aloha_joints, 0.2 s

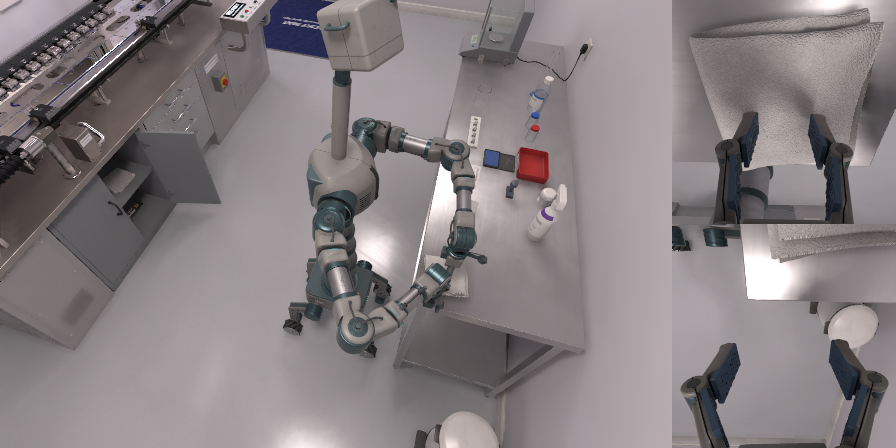R joints 88 65 -94 123 85 -86 -35, 390 -281 951, -1 0 -100, 100 6 -1, 82. L joints 97 -2 -103 80 -82 78 -100, 451 -112 953, -1 0 -100, 0 -100 0, 48. Torso joints 386. Base. Camera 263 -900 2213, -17 56 -81, 95 30 0
[1.686, -0.033, -1.803, 1.392, -1.435, 1.357, -1.745, 0.50, 1.537, 1.131, -1.635, 2.149, 1.487, -1.496, -0.610, 0.86, 0.386, 0.000, 0.000, 0.000]

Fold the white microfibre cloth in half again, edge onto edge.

[1.694, -0.036, -1.796, 1.400, -1.428, 1.365, -1.736, 0.50, 1.564, 1.111, -1.626, 2.089, 1.530, -1.517, -0.785, 0.83, 0.387, 0.000, 0.000, 0.000]
